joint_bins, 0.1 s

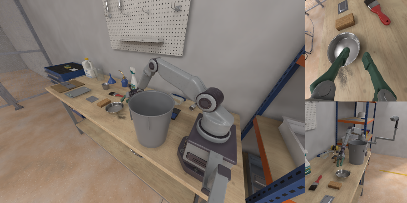R joints 13 70 78 -48 -22 -110, 637 -90 91, 74 10 -66, -30 -83 -47, 36. Camera 49 386 566, 45 -69 -56, -84 -55 0

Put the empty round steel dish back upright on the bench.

129 117 142 131 125 123 92
